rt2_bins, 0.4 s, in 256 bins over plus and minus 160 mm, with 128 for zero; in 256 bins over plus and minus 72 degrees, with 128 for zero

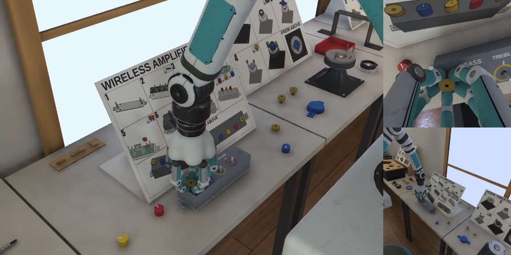R 483 46 861, 0 0 -100, -94 -34 0, 19, tips 0 -18 146, 17 -6 147, 10 14 146, -10 14 146, -17 -5 146. Base. Camera 14 549 1505, 55 -60 -58, -73 -68 0

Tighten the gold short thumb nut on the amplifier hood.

0 128 128 127 129 127 128 228 128 117 133 143 123 136 137 140 137 119 139 136 113 126 136 128 128 128
